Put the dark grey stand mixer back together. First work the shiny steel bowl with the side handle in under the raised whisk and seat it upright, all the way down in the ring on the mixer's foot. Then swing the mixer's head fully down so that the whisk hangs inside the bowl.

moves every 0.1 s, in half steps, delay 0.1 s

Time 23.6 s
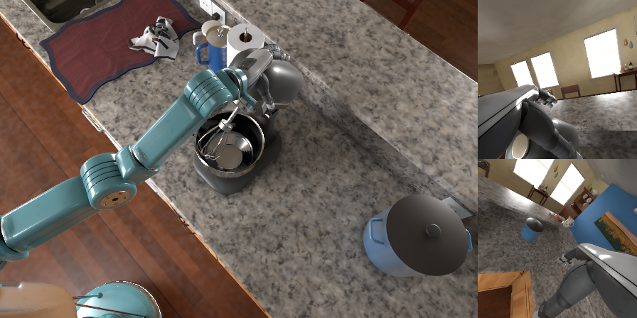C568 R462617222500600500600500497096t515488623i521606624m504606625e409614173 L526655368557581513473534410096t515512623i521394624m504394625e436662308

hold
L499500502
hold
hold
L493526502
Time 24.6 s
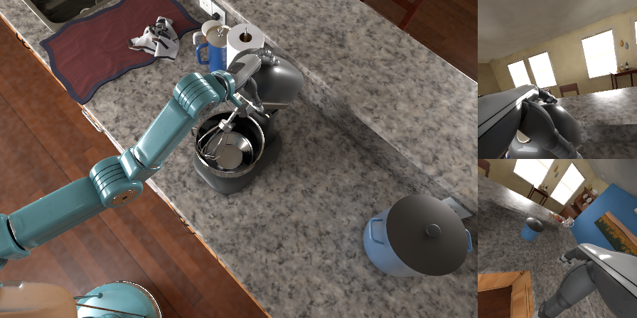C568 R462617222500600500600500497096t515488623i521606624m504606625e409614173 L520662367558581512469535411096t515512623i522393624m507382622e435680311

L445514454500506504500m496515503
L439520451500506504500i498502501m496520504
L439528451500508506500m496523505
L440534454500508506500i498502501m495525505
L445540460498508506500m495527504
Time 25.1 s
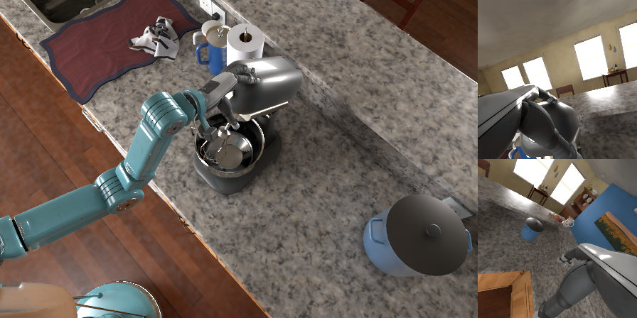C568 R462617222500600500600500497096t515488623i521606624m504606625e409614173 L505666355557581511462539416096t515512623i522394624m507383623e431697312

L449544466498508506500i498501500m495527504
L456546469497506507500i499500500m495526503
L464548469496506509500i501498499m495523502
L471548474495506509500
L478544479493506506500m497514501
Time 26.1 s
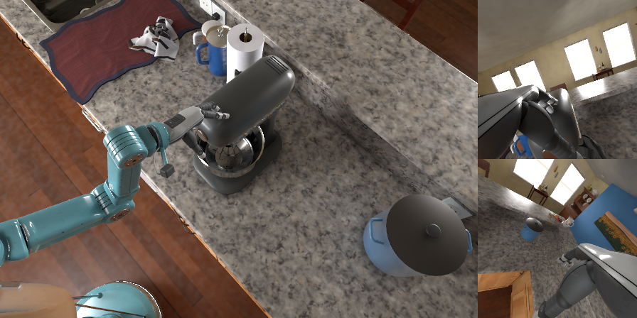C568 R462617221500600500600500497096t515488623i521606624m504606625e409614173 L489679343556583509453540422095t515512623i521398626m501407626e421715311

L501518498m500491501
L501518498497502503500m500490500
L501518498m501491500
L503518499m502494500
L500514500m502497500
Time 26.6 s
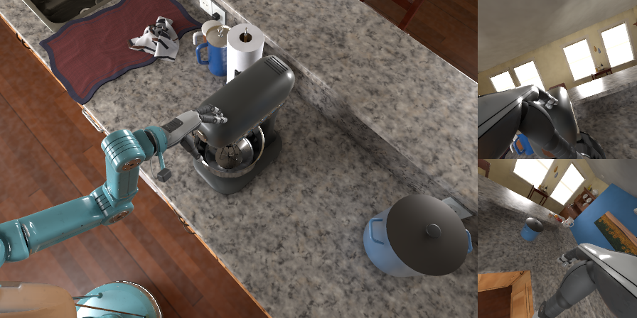C568 R462617221500600500600500497096t515488623i521606624m504606625e409614173 L488681342556583509452540422096t515512623i521398626m503391626e420717310

L499514497m501501500
L499514497m500503500
L501516498m500506501
L501516498m499508501
L500518496m499510502
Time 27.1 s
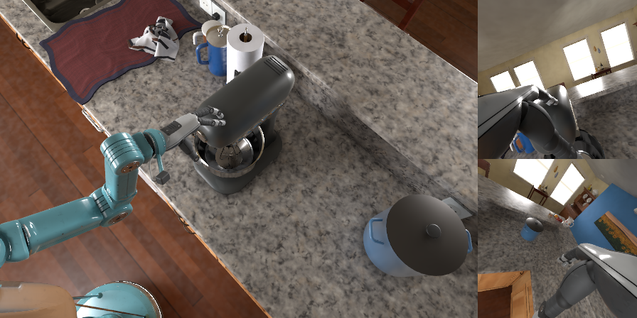C568 R462617221500600500600500497096t515488623i521606624m504606625e409614173 L487683341556583509452541422096t515512623i521398626m506385623e419719309

L498520495m498513502
L498518495m497516503
Lm497519504
Li500495498m496522504
Li500496499m496524504
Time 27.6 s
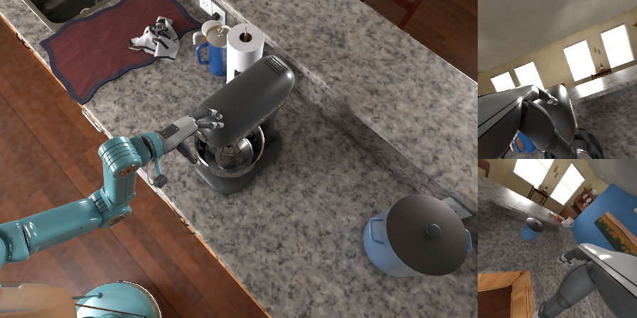C568 R462617221500600500600500497096t515488623i521606624m504606625e409614173 L486684340556582509452542423096t515512623i521398625m507382622e418721309

Lm496526504
L504502500m495528504
L504484500m495529504
L507458498497500503500m496526503
L508432497502500494500
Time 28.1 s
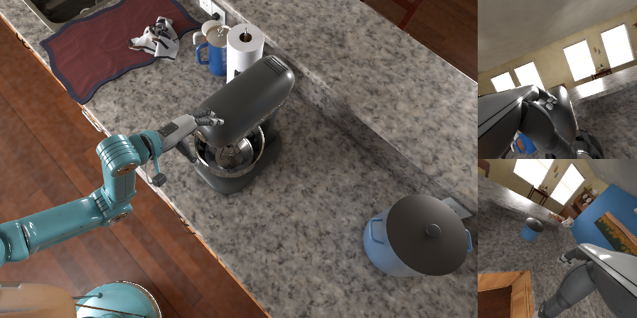C568 R462617222500600500600500497096t515488623i521606624m504606625e409614173 L486679340556583509452541423096t515512623i521394624m502410626e421717310

L503416497511500487500m501492500
L496420499518500481500m502483499
L493440502518500481500m503482499
L495462502515500484500
L499480502510500491500
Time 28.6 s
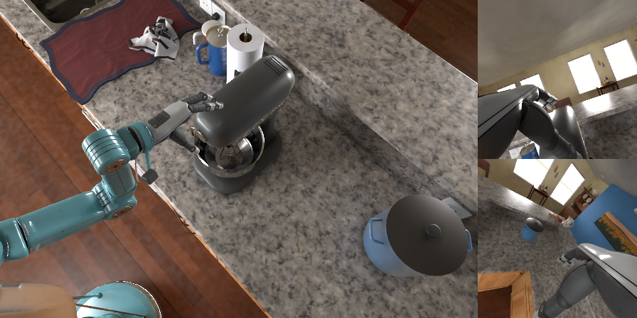C568 R462617222500600500600500497096t515488623i521606624m504606625e409614173 L486662340566572519458557429096t515512623i521394624m504395626e424711312

L500492500504500495500
hold
hold
hold
hold
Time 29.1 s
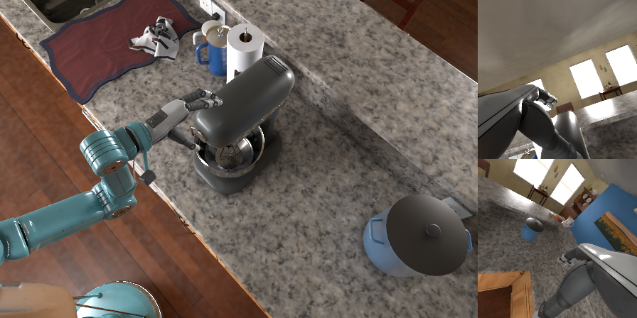C568 R462617222500600500600500497096t515488623i521606624m504606625e409614173 L486661340568571521460559430096t515512623i521394624m504394626e424711312

hold
hold
hold
hold
hold
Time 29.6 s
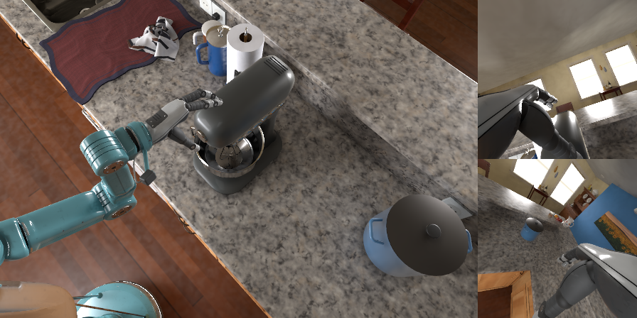C568 R462617222500600500600500497096t515488623i521606624m504606625e409614173 L486661340568571520460559430096t515512623i521394624m504394626e424711312

hold
hold
hold
hold
hold
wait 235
done
